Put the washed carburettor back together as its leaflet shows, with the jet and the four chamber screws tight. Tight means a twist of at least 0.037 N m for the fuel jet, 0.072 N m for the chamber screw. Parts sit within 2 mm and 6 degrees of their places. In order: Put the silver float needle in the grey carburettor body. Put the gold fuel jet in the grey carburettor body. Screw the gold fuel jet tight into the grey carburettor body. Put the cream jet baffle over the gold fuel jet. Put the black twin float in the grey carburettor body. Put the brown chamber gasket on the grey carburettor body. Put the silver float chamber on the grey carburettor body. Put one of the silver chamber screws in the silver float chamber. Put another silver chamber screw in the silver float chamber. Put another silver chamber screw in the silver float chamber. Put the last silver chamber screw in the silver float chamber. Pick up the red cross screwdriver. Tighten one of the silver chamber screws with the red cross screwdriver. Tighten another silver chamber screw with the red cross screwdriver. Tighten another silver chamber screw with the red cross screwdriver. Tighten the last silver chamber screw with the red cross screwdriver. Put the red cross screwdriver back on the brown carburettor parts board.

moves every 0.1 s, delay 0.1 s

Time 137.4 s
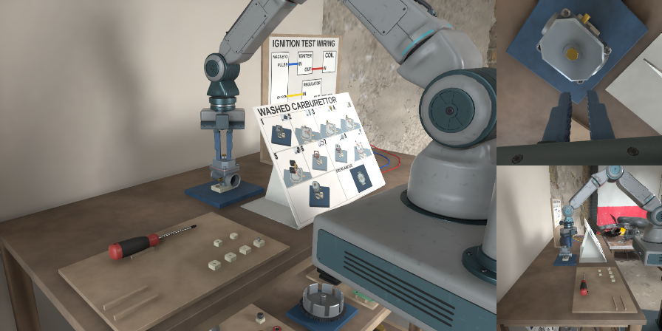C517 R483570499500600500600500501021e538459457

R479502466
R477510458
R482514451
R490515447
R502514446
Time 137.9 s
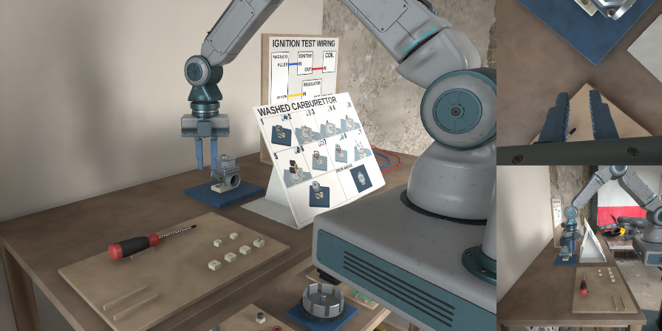C517 R473574476501600500600499501021e531456447

R514514446
R523514449
R528513452
R533512455
R537511456e507487482
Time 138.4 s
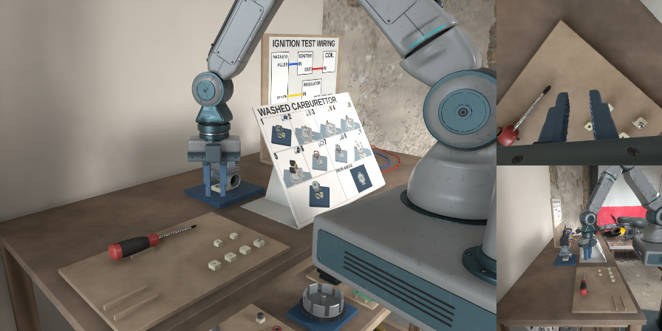C517 R483580453500600500600500501021e531451437

R539511459e506488483
R539511462500500500500e504490483
R535513468
R529514475
R519517484
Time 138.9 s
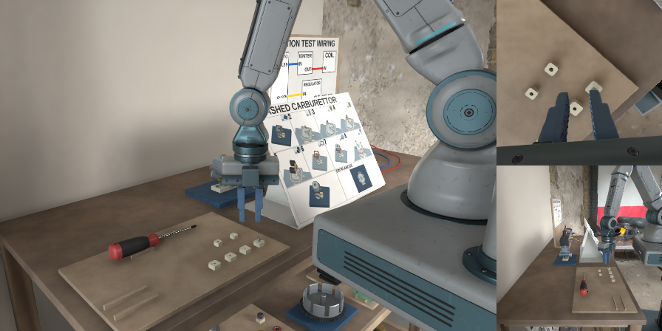C517 R501586434500600500600500501021e533446428

R509518492
R503514497
hold
hold
hold
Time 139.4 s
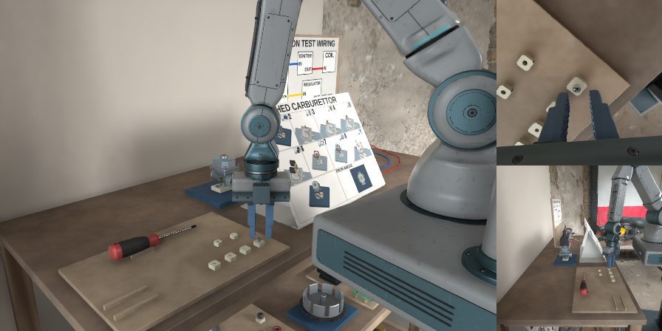C517 R505592431500600500600500501021e528449426

hold
R500503500
R500506500
R499508500
R499508500
hold
